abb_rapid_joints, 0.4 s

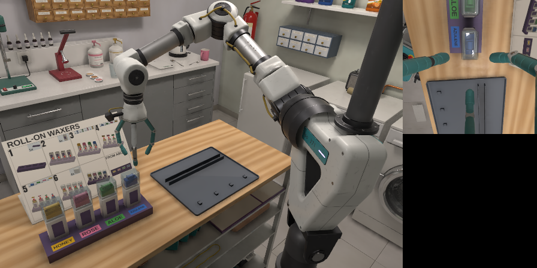R joints -36 129 22 101 -63 66 -67, 489 -334 239, 2 -1 -100, 4 -100 1, 71, tips 0 -42 199, 36 21 200, -36 21 200. Torso joints 443. Base. Camera 395 517 811, -13 -86 -49, -99 11 6
MoveAbsJ [-36.4,128.5,22.1,100.7,-63.3,65.5,-67.2], vmax, fine, tool0;
g_MoveTo 70.6;
Set_thumb [0.0,-42.3,199.4];
Set_index [35.7,20.5,199.8];
Set_middle [-36.0,20.8,199.8];
Set_torso [443.2];
Set_base [0.0,0.0,0.0];

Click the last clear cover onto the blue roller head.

MoveAbsJ [-21.0,118.6,14.7,109.6,-68.6,73.1,-66.4], vmax, fine, tool0;
g_MoveTo 79.6;
Set_thumb [0.0,-46.2,199.3];
Set_index [39.3,22.8,199.8];
Set_middle [-39.7,22.8,199.8];
Set_base [-0.3,0.0,0.0];
